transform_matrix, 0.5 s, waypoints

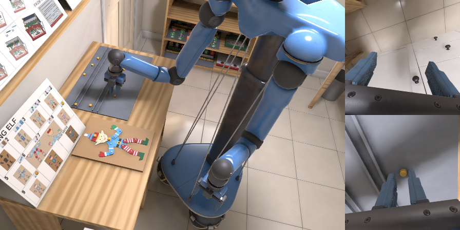R 445 -414 43, 3 -2 -100, -60 80 -3, 25. L 407 303 28, 3 1 -100, -26 97 0, 94. Base. Camera 964 578 1120, -47 -49 -74, -80 58 13
right matrix: -0.797 -0.603 0.034 0.445 -0.603 0.797 -0.015 -0.414 -0.018 -0.033 -0.999 0.043; gripper: 0.025
left matrix: -0.966 -0.259 0.028 0.407 -0.259 0.966 0.007 0.303 -0.028 -0.001 -1.000 0.028; gripper: 0.094
base: 0.000 0.000 0.000

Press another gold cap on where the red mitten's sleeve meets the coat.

right matrix: -0.797 -0.603 -0.002 0.445 -0.603 0.797 -0.002 -0.414 0.002 0.000 -1.000 0.020
left matrix: -0.966 -0.259 0.028 0.407 -0.259 0.966 0.007 0.303 -0.028 0.000 -1.000 0.028
